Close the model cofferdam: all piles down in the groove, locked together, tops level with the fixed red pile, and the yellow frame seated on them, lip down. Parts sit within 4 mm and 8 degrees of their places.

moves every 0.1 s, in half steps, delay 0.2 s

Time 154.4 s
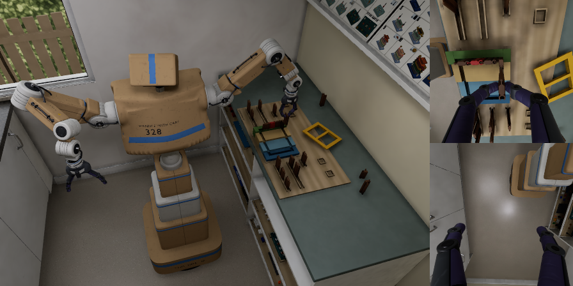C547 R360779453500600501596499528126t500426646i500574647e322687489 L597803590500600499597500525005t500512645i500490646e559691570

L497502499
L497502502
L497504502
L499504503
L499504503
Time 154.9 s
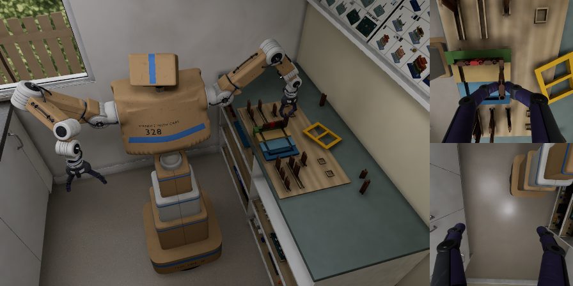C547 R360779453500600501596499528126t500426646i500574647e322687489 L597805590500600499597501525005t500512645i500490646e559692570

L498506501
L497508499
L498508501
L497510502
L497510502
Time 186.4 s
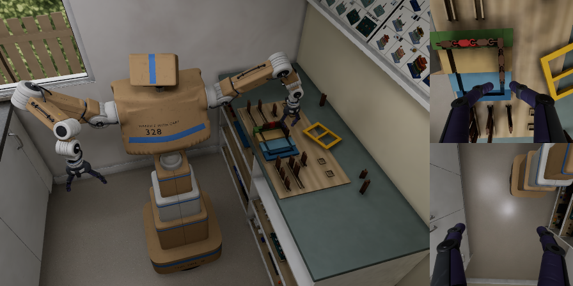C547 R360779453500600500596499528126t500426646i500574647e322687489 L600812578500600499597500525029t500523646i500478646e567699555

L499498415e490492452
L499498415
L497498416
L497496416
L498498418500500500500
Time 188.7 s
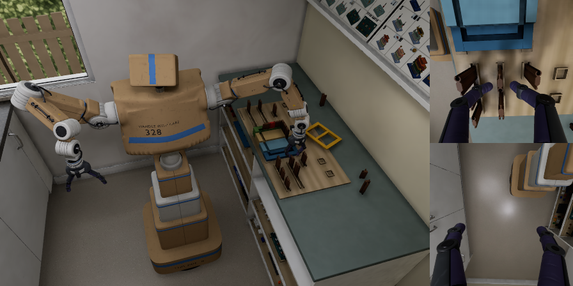C547 R360779453500600500596499528126t500426646i500574647e322688489 L600821531499600500597500525030t500524646i500477646e566702537

L498516501
L497512502
L497506502
L498502501
hold
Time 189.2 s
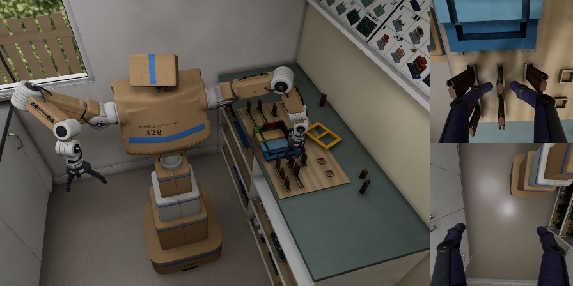C547 R360779453500600500596499528126t500426646i500574647e322688489 L600825532499600501597500525030t500524646i500477646e568705537

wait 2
Lt500494500i500504500
hold
Lt500494500i500504500
Lt500494500i500504500
Lt500494500i500504500
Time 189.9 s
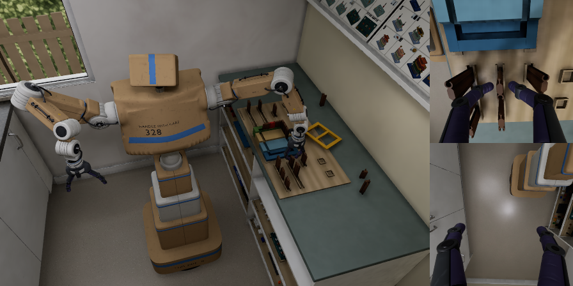C547 R360779453500600500596499528126t500426646i500574647e322688489 L600825531500600500597500525023t500519646i500479646e568706537

Lt500494500i500504500
Lt500494500i500504500
Lt500494500i500504500
Lt500499499i500501499
Lt500492496i500513495
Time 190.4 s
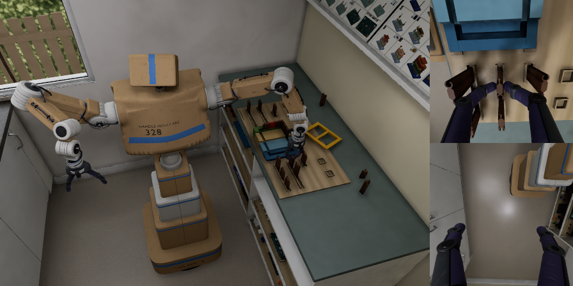C547 R360779453500600500596499528126t500426646i500574647e322688489 L600825531500600500597500525009t500510647i500484647e568706537

Lt500485491i500525488
Lt500480489i500531484
Lt500480489i500529484
Li500529484
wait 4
L497476502
L497454502
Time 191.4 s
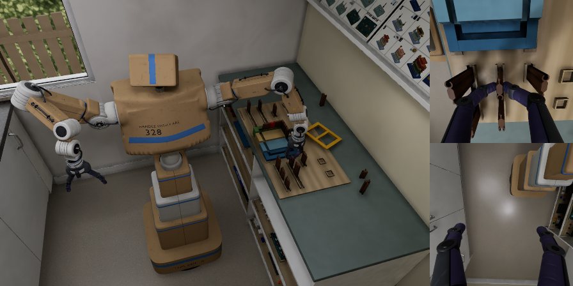C547 R360779453500600500596499528126t500426646i500574647e322688489 L600825531500600500597500525006t500509645i500486646e568706537

L498428501
L499416503e470442524
L499408505e469440542
L497412515e470446552
L499434542e478462562
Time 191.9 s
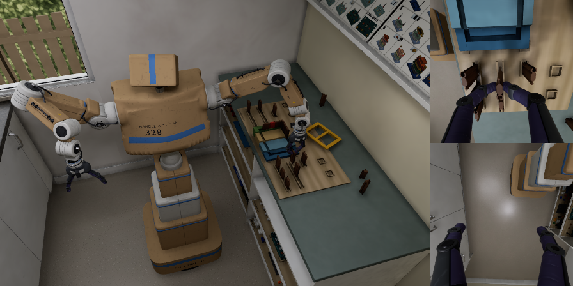C547 R360779453500600501596499528126t500426646i500574647e322688489 L600813531500600500597500525006t500509645i500486646e563696539

L501460569e487480565
L503484584
L506496589
L504502590
L503502589500500500500
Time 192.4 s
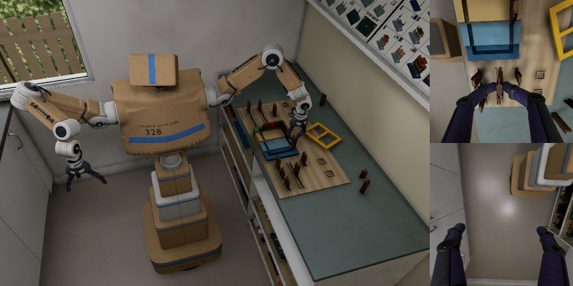C547 R360779453501600501596499528126t500426646i500574647e322687489 L600798544500600500597500525005t500508645i500486646e558687556

L503502589
L502500587500500500500
L502500571
L502498550
L499496526
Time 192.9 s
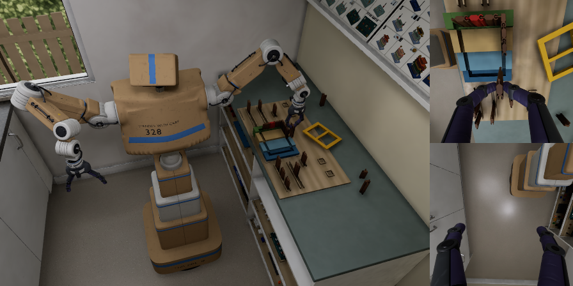C547 R360779453501600501596499528126t500426646i500574647e322687489 L602800567499600499597501525005t500508645i500486646e557688566

L499496510
hold
hold
hold
hold
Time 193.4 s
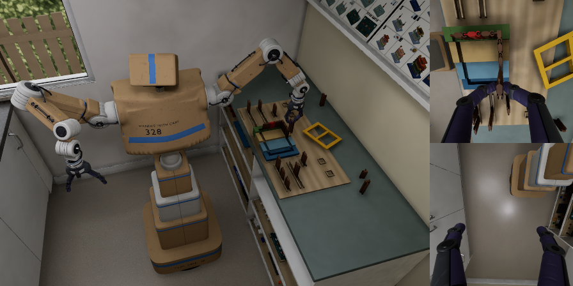C547 R360779453500600501596499528126t500426646i500574647e322687489 L602800574499600500597501525005t500508645i500486646e558689568

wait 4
L498496501499500503500
L501498502498500504500
L501500502
L499502503
L498502501
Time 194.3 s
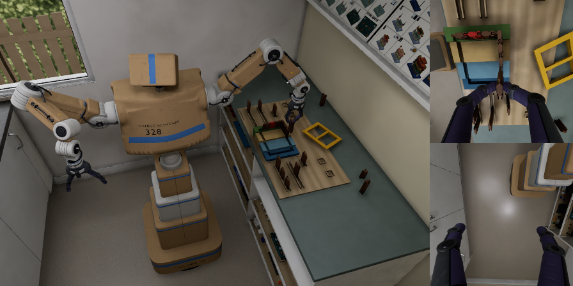C547 R360779453500600501596499528126t500426646i500574647e322687489 L603800574498600499597502525005t500508645i500486646e558689569

L498502501
L497504502
L497504502
L498504501
L498504501
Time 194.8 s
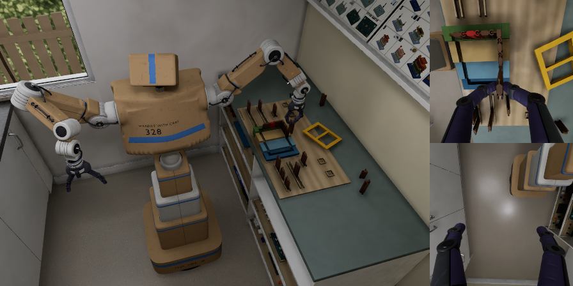C547 R360779453500600500596499528126t500426646i500574647e322687489 L603801574497600499597503525005t500508645i500486646e559691569

L498506501
L497508502
L497508502
L497508502
L498508501
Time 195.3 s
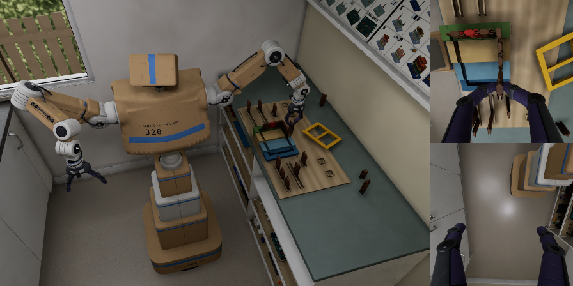C547 R360779453500600500596499528126t500426646i500574647e322687489 L603804574498600499597503525005t500508645i500486646e560692569

L498508501
L498508501
L497508502
L497508502
L497508502
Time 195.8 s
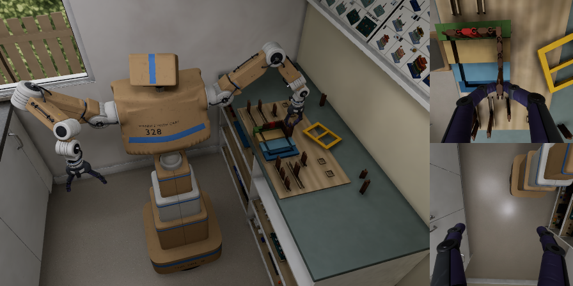C547 R360779453500600500596499528126t500426646i500574647e322687489 L603807574498600499597503525005t500508645i500486646e561694569

L498508501
L498508501
L498508501
L497508502
L497508502
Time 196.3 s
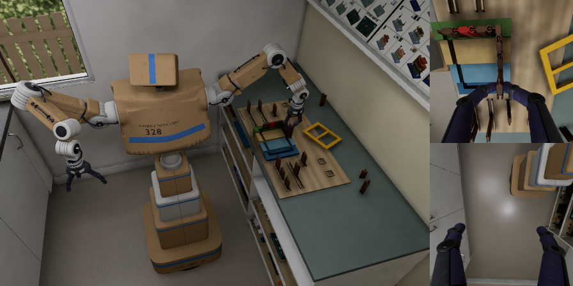C547 R360779453500600500596499528126t500426646i500574647e322687489 L603810574497600499597503525005t500508645i500486646e563696570

L497508502
L498508501
L498510501
L499510503
L498508504
